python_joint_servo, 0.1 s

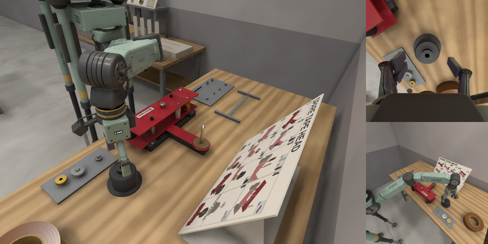R joints -2 107 89 55 76 100 50, 803 -290 103, 0 0 -100, 97 -26 0, 94. Torso joints 571. Base. Camera 1178 -444 522, -56 56 -61, 68 73 5
arm.servo_j([-0.038, 1.867, 1.552, 0.967, 1.334, 1.754, 0.876])
arm.gripper.move(0.094)
torso.move(0.571)
base.move(0.000, 0.000, 0.000)

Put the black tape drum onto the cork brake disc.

arm.servo_j([-0.049, 1.851, 1.556, 0.993, 1.339, 1.732, 0.864])
